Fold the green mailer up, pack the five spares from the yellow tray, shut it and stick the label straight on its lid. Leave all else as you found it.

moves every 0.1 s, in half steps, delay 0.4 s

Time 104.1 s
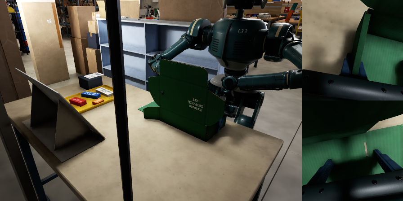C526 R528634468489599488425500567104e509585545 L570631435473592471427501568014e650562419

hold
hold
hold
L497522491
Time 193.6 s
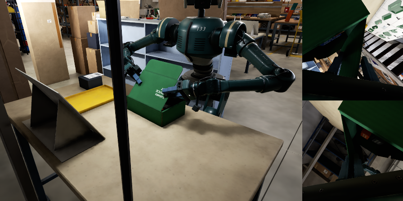C526 R489599497544530416550570551008e459579618 L520601469414530541451429449048e641579456

L554456444499486487503
L534434469498478480500
L513418493498472477500
L500412511499470476504
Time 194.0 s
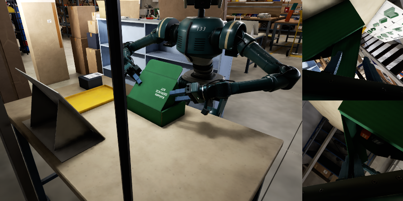C526 R489599497544530416550570551007e459579618 L529599460413532539451430448053e649574459

L491416522501472477500
L485422528502472479503
L476426536501470477500
L466428548499468473500
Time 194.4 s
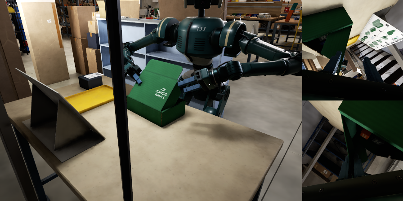C526 R489599497544530416550570551007e459579618 L534583457415547521450438439060e655559458

L456438564501464472504
L445460576501462469500
L438478586500460467503e291438476
L433492593498460469500
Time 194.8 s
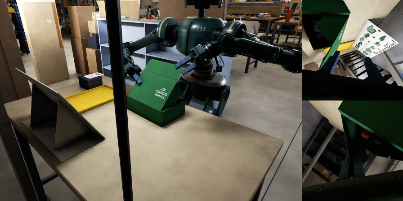C526 R489599497544530416550570551007e459579618 L528564467424565499455447428067e641558450

L432502597498462469503e309408542
L432510600500464467500e337388568
L438516591498468472500e374382585
L451530571499476482500e414426572
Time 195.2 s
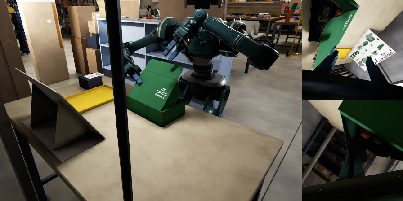C526 R489599497544530416550570551007e459579618 L514560485445580478467455417073e597546444

R500500500 L467540547502486490500e443480548
L486542526503494494500
L504542516
R500500500499500501500 L514544515
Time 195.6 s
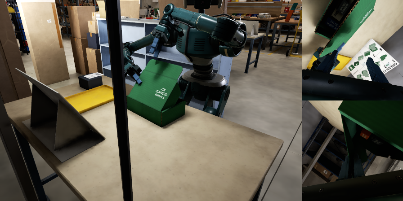C526 R489599497544530416550570551007e459579618 L503564501465587466478457412073e568525460

R500500500496502501500 L515550516
R500500500494502503500 L512556513
R504498502493500504500 L510560510
R506498503493500504500 L508560509
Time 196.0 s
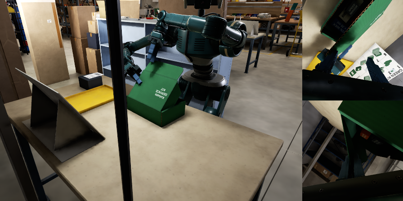C526 R489600497544531415549571551007e459580619 L503574506468588466480459411073e564527463

R506500503493500504500 L505560506
R506504503493500504500 L501560501
R506504503491500505500 L496558496
R506506503488500508500 L489556488
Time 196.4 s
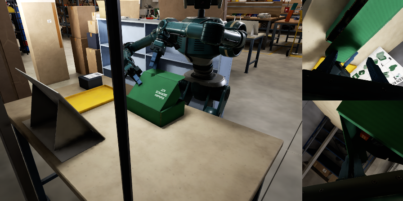C526 R489601498542529414546575547007e460581620 L505584508468589466479459411073e562533463

R507506504487500509500 L485554484
R508510506484500512500 L485552484
R510512507481500515500 L489548486
R511518509480500516500 L496538493
